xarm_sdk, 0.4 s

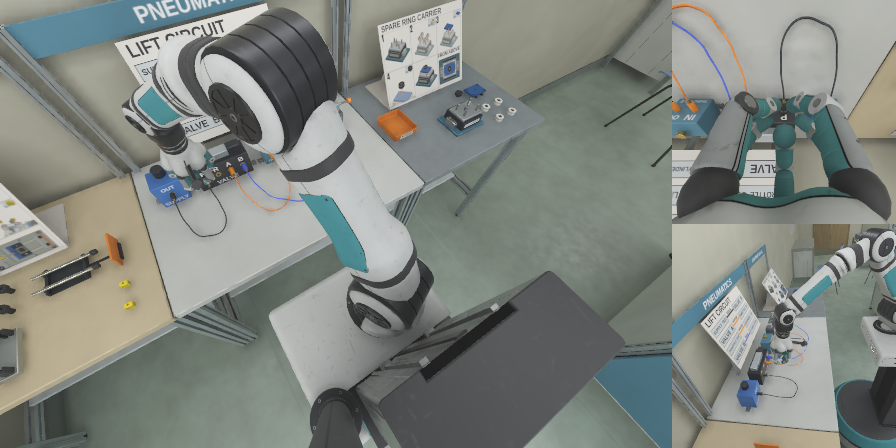R 608 225 176, 18 0 -98, 80 58 15, 26, tips 0 -19 147, 18 -6 146, 13 18 147, 13 -17 93, -21 -7 147. Base. Camera -2 154 772, 41 -26 -87, -53 -85 0
arm.set_servo_cartesian([607.7, 224.6, 175.8, 171.5, 5.9, 125.1])
arm.set_gripper_position(138)
arm.move_thumb(0.0, -18.8, 146.9)
arm.move_index(17.6, -6.0, 146.4)
arm.move_middle(13.1, 18.5, 146.8)
arm.move_ring(12.7, -16.9, 93.1)
arm.move_little(-21.3, -7.2, 146.8)
base.move(0.0, 0.0, 0.0)

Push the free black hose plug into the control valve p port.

arm.set_servo_cartesian([571.8, 224.9, 224.4, 168.7, 8.0, 124.8])
arm.set_gripper_position(136)
arm.move_thumb(0.0, -18.6, 146.8)
arm.move_index(17.9, -6.6, 146.7)
arm.move_middle(13.6, 18.4, 147.0)
arm.move_ring(12.5, -17.2, 92.4)
arm.move_little(-21.1, -7.7, 146.0)
